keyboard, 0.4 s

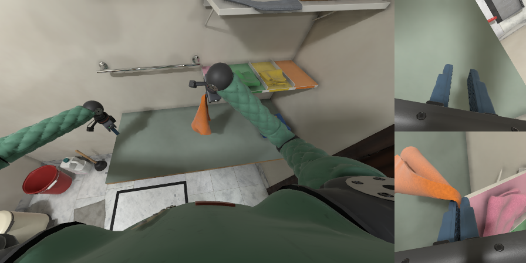R 55 423 522, -9 81 58, -22 -59 78, 3. L -528 702 492, 5 100 1, -75 3 66, 22. Base. Head -9 54. Camera 1603, 0 82 58, 100 0 0

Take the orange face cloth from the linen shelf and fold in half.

R> a64 f14 w9 k2 e3 j2 x3
